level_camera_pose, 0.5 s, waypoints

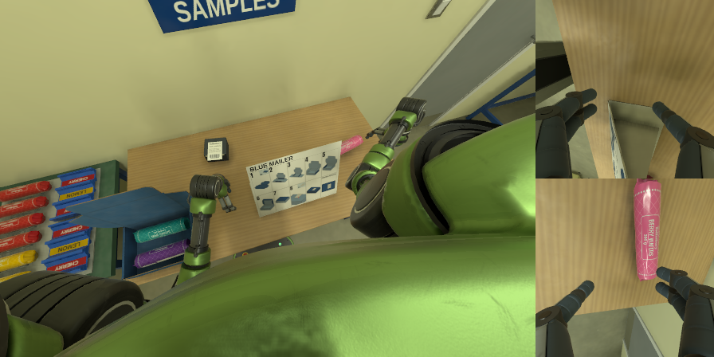R 528 736 507, -15 95 27, -47 -30 83, 85, tips 0 -52 145, 12 51 147, -12 50 146. L -166 750 233, 21 97 -16, -24 21 95, 76, tips 0 47 145, 12 -46 146, -12 -46 147. Base. Camera 892, 0 91 41, 100 0 0
R632684377485595527453470583085t500500500i500500500m500500500 L459687308521597484476521595076t500500500i500500500m500500500 B500500500

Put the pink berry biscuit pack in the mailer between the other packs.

R610700392484595526453469583085 L458687308521596484476521595077
